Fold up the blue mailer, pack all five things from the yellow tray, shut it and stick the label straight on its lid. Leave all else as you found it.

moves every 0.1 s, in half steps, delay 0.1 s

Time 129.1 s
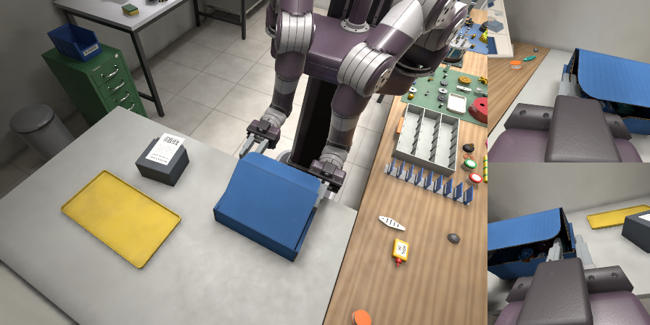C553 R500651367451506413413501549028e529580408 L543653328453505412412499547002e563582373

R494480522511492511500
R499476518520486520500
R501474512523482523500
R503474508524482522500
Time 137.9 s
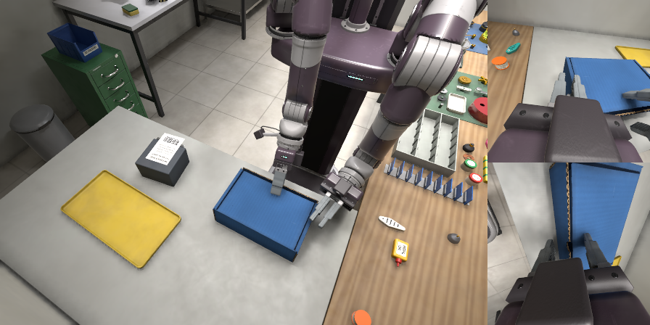C553 R523664349483587453472450418058e532547397 L544656318435531431427500568016e581569357

R504454505 L517456509
R504444518498500501470 L531430514500500497500
R481442540488500504500 L535444516502506493500
R454448561478502507500 L531472517505514491500
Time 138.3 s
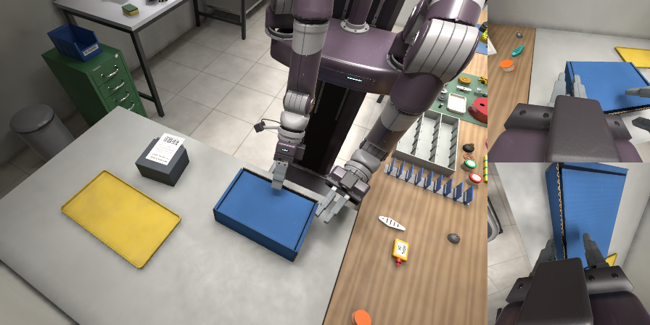C553 R523656350483586453472450418040e533540400 L548649319436534431427500568016e584560358

R436460570473502511500e462480555 L527488515506518488500
R426468571473500511500 L527490512507520487500
R420480567473500511500 L530490512507520487500
R418488561470502511500 L531490517507518487500
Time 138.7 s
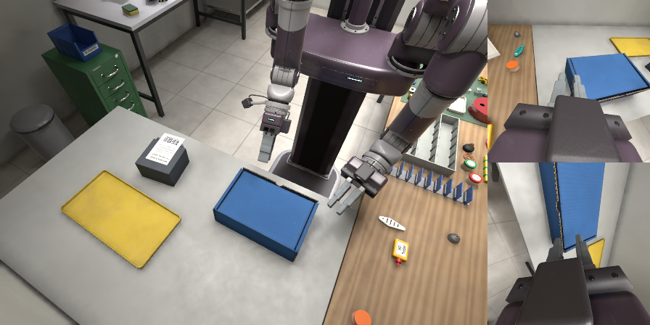C553 R508645365477574436476432430028e522535413 L555644323431544442437503578016e596549356

R416496555470502511500 L531490517507518487500
R412502553473502511500 L531488517507520487500
R411504552473502511500 L531490517507520487500
R409502553470502511500 L532490515507518487500
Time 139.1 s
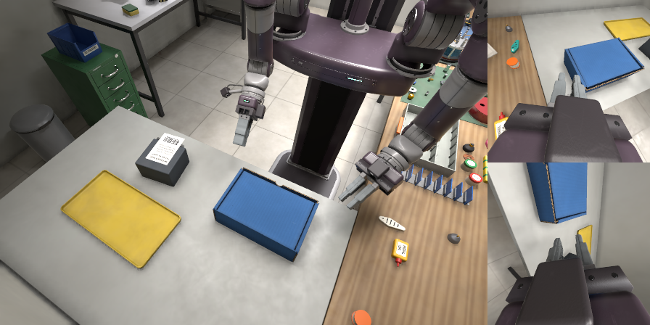C553 R490645377472558423481418446028e502545421 L562642326429554455449504586016e605541357

R409502553470502511500 L531488517507518487500
R409502556470502511500 L530488519509518488500
R410502557471502512500 L532488518509520488500
R412502556473502511500 L534488517507520487500
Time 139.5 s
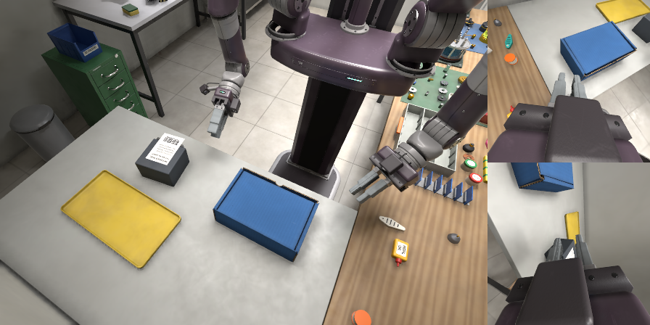C553 R471645388468537413487407465028e482557439 L568640330429562467461504592016e611535358

R413502555472502509500 L531488517507518487500
R415502556472502509500 L531488517507518487500
R415502556473502511500 L531488517507520487500
R419502553475502510500 L532490515507518487500
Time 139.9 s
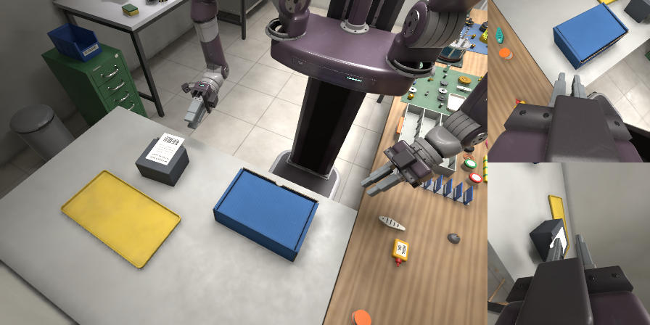C553 R454646398466518408493402483028e474567452 L574638333431570479473502596016e614530360

R452502533485502507500 L520494510
R484500512 L508498504503504498500
hold
hold
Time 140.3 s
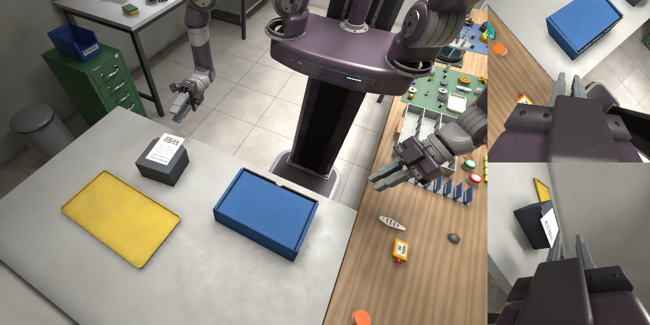C553 R443647405465505407498400495028e470576460 L578636335434574487481500598016e616527361

hold
hold
L501500502
R504496502 L503500500
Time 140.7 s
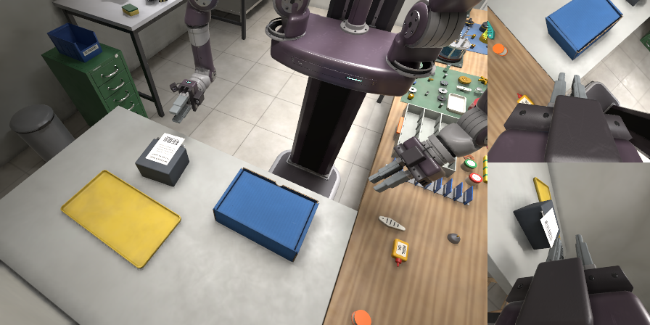C553 R443647405464506407498400495028e470576460 L578636334434574487481500598016e616527361

hold
hold
hold
R503528498
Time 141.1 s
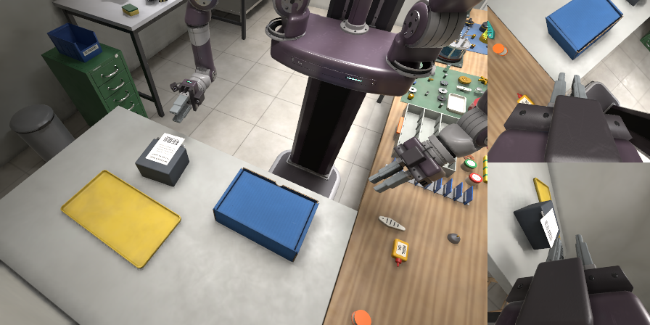C553 R443646405464506407498400494028e471575460 L578637334434574487481500598016e616527361

R505556494
R502560486
R497546480
R491528469500500500500
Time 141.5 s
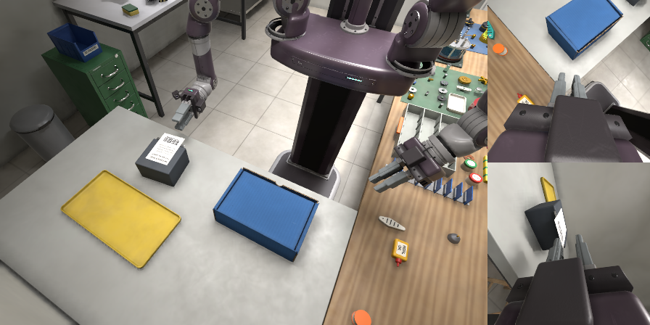C553 R443657403465505407498400495028e470587457 L578637334434574487481500598016e616527361

R488512461
R489504466
R490500475
R495498486
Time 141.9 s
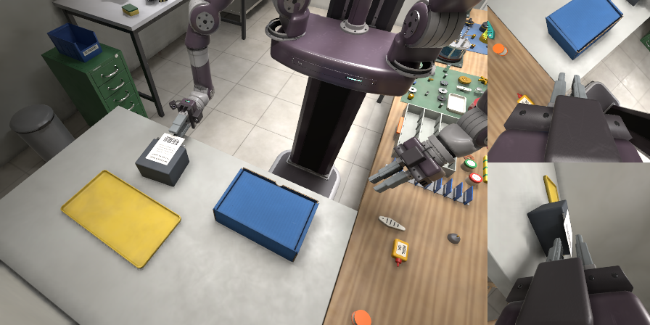C553 R440660395465505407498400495028e470589451 L578637334434574487481500598016e616527361

hold
hold
R502498503500500500472
hold
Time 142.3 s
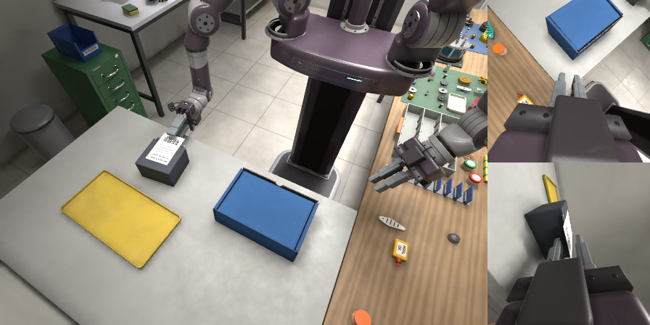C553 R440660394465505407498400495025e470589451 L578637334434574487481500598016e616527361

hold
hold
hold
hold
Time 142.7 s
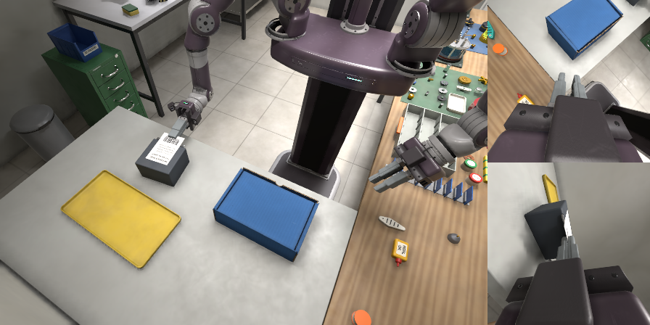C553 R440660394465505407498400495000e470589451 L578637334434574487481500598016e616527361

hold
hold
R502492503 L481500495500502500500
R503482508 L461502490500504500500
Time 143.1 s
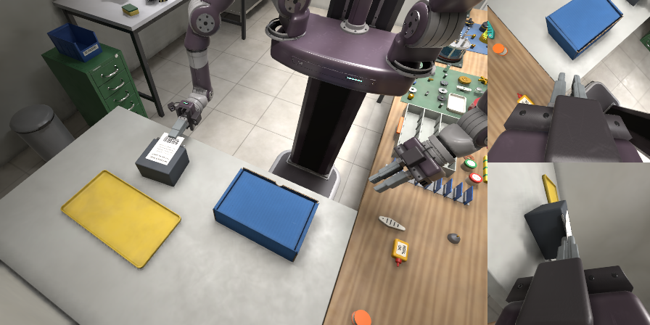C553 R440659394465505407498400495000e470589451 L578637334434574487481500598016e615528360

R505470514 L453502486498504501500
R509458515 L456502486498504501500
R529440511 L458502485
R550428502500500500500 L458502485500504500500
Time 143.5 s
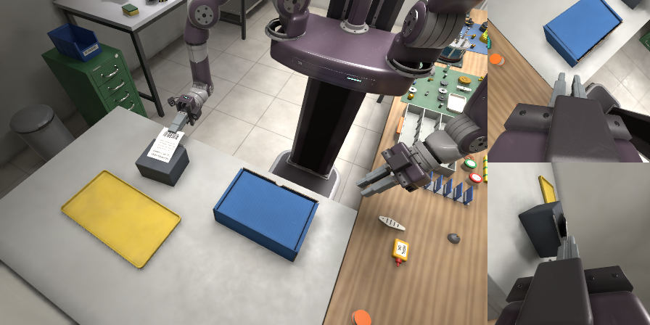C553 R442653397464506407498400495000e471579453 L568638331434574489484500599016e608529358

R570444476500502500500 L458502485
R580470450500504500500 L459502486498504501500
R580486433502504499500 L456502486498504501500
R579492429502504499500 L455500484500504500500
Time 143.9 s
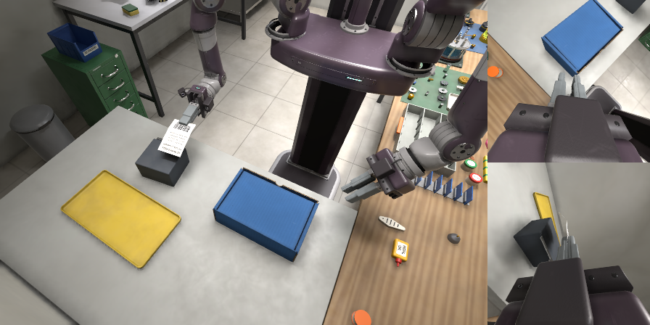C553 R454643392462507408497400494000e476571446 L559639328434574491487500599016e603531357

R577496427502504499500 L456502486500504500500
R577498427502504499500 L459502486498504501500
R579496429502504499500 L459504489498504501500
R581496432502506499500 L457502488498504501500
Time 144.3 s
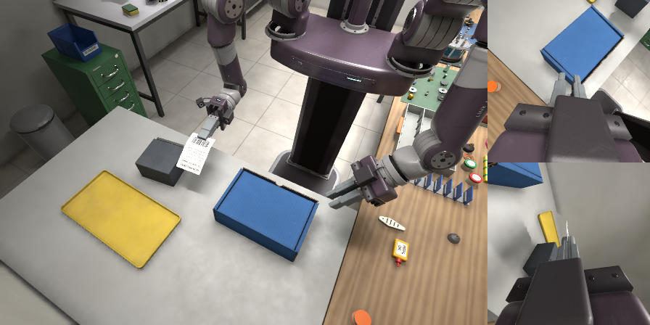C553 R472643374459510409496400491000e494569420 L548640324434574493490500600016e595534356

R586498435502506499500 L455502487500504500500
R590500437503506500500 L455502487500504500500
R590504440503504500500 L453500488
R590506443503504498500 L454500490498504501500
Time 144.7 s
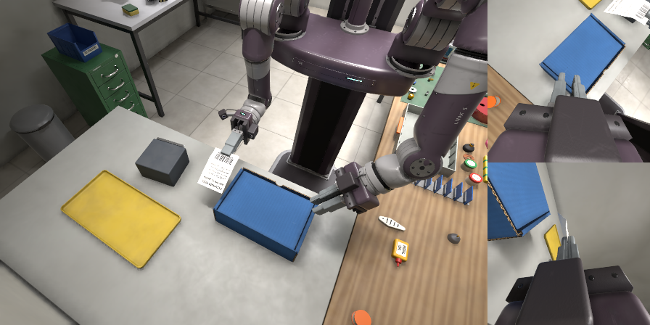C553 R488643361455511411495401490000e512568408 L539641321434575495493500600016e591537355

R589508446503506498500 L456502489
R591510447 L456500486500504500500
R591510447502502499500 L455500487500504500500
R583506450502502499500 L457502490498504501500
